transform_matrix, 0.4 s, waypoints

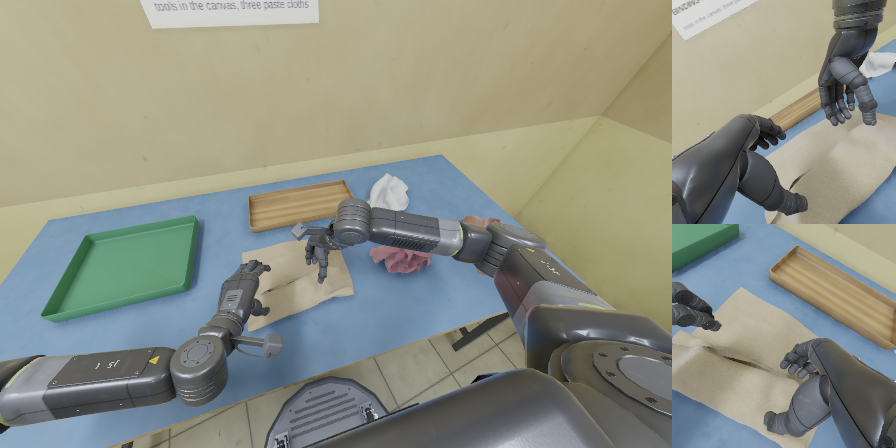R 403 -62 68, -30 25 -92, 95 14 -28, 62, tips 15 8 124, 21 84 125, 4 84 125, -13 85 122, -28 87 109. L 371 68 86, 42 -26 -87, -87 14 -47, 81, tips 15 1 125, 21 -94 125, 4 -94 125, -13 -95 121, -28 -96 107. Base. Camera 82 -22 600, 64 -19 -74, -27 -96 1
right matrix: -0.060 0.950 -0.305 0.403 0.957 0.141 0.253 -0.062 0.283 -0.277 -0.918 0.068; gripper: 0.062; thumb: 0.015 0.008 0.124; index: 0.021 0.084 0.125; middle: 0.004 0.084 0.125; ring: -0.013 0.085 0.122; little: -0.028 0.087 0.109
left matrix: -0.241 -0.874 0.422 0.371 -0.956 0.139 -0.259 0.068 0.168 -0.465 -0.869 0.086; gripper: 0.081; thumb: 0.015 0.001 0.125; index: 0.021 -0.094 0.125; middle: 0.004 -0.094 0.125; ring: -0.013 -0.095 0.121; little: -0.028 -0.096 0.107
base: 0.000 0.000 0.000

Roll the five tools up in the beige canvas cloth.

right matrix: -0.188 0.967 0.173 0.383 0.956 0.140 0.256 -0.073 0.223 0.213 -0.951 0.089; gripper: 0.060; thumb: 0.015 0.009 0.124; ring: -0.013 0.084 0.122
left matrix: -0.241 -0.874 0.422 0.371 -0.956 0.139 -0.258 0.068 0.167 -0.465 -0.869 0.086; thumb: 0.015 0.002 0.124; index: 0.021 -0.095 0.125; middle: 0.004 -0.095 0.125; little: -0.027 -0.096 0.107
